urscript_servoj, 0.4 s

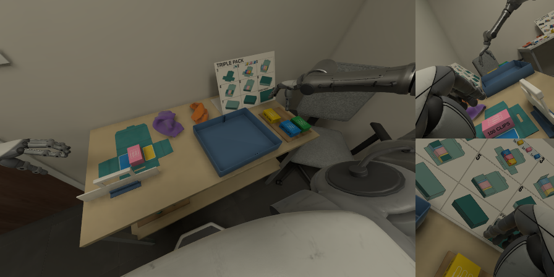R joints 49 102 -73 105 79 -28 28, 573 -609 132, 0 0 -100, 100 0 0, 104, tips 9 -10 133, 25 112 135, 6 113 136, -11 113 132. L joints 32 71 -22 80 141 -89 -72, 547 400 152, -12 -50 -86, -10 86 -49, 104, tips 9 10 133, 25 -112 135, 6 -112 136, -11 -113 131. Torso joints 676. Base. Camera 126 -28 590, 59 -23 -78, -36 -93 0
servoj([0.8485, 1.7716, -1.2689, 1.8266, 1.3839, -0.4801, 0.4815]) # right
rq_move(0) # right
set_thumb([0.009, -0.010, 0.133]) # right
set_index([0.025, 0.112, 0.135]) # right
set_middle([0.006, 0.113, 0.136]) # right
set_ring([-0.011, 0.113, 0.132]) # right
servoj([0.5633, 1.2320, -0.3775, 1.3927, 2.4622, -1.5486, -1.2605]) # left
rq_move(0) # left
set_thumb([0.009, 0.010, 0.133]) # left
set_index([0.025, -0.112, 0.135]) # left
set_middle([0.006, -0.112, 0.136]) # left
set_ring([-0.011, -0.113, 0.131]) # left
set_torso([0.676])
set_base([0.000, 0.000, 0.0000])

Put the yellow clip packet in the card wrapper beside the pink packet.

servoj([0.8055, 1.7202, -1.2823, 1.7929, 1.3026, -0.4349, 0.5363]) # right
set_thumb([0.009, -0.011, 0.133]) # right
set_ring([-0.011, 0.113, 0.131]) # right
servoj([0.5642, 1.2313, -0.3780, 1.3919, 2.4617, -1.5489, -1.2601]) # left
set_middle([0.006, -0.112, 0.135]) # left
set_base([0.000, 0.000, -0.0004])
